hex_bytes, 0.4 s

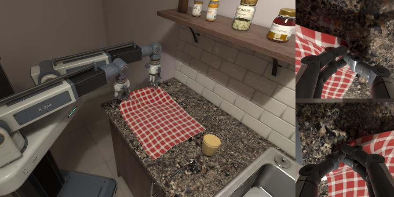R -137 659 858, -4 97 24, 82 -11 57, 0, tips 0 -8 146, 12 2 148, -12 4 147. L 67 660 1001, 6 99 -10, 71 3 71, 0, tips 0 6 145, 12 -4 146, -12 -3 147. Camera 744, 1 61 79, 100 -2 0

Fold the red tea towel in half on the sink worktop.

67E7E746A7FA72A762FFF80080080080080080080080080064373250E64979A769FFF800800800800800800800800800
